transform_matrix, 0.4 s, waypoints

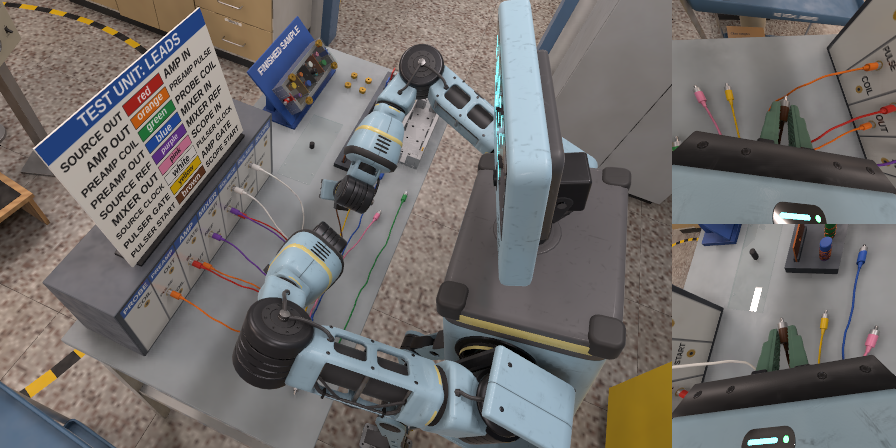R 456 -222 953, 37 -54 -75, -90 -41 -15, 13. L 462 169 972, 36 58 -73, 89 -44 9, 13. Base. Camera 256 506 1895, 14 -55 -82, -92 -38 10
right matrix: 0.224 -0.902 0.369 0.456 -0.734 -0.405 -0.545 -0.222 0.641 -0.148 -0.753 0.953; gripper: 0.013
left matrix: 0.267 0.894 0.361 0.462 0.685 -0.439 0.582 0.169 0.678 0.092 -0.729 0.972; gripper: 0.013
base: 0.000 0.000 0.000

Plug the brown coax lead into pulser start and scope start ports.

right matrix: 0.446 -0.636 0.630 0.495 -0.666 -0.706 -0.241 -0.242 0.598 -0.312 -0.738 0.985; gripper: 0.000
left matrix: 0.486 0.627 0.609 0.503 0.578 -0.753 0.314 0.044 0.656 0.200 -0.728 1.023; gripper: 0.000
